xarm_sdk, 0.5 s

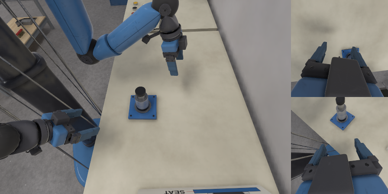R 237 24 172, 4 70 -71, 100 -5 0, 94. L 348 402 205, 23 9 -97, 34 -94 0, 80. Base. Camera 558 10 634, -40 39 -83, 76 64 -7
right.set_servo_cartesian([236.5, 24.0, 172.5, 179.7, -44.9, 87.2])
right.set_gripper_position(850)
left.set_servo_cartesian([348.0, 402.3, 204.6, -179.9, -14.3, 20.0])
left.set_gripper_position(719)
base.move(0.0, 0.0, 0.0)

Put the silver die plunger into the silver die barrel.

finish()
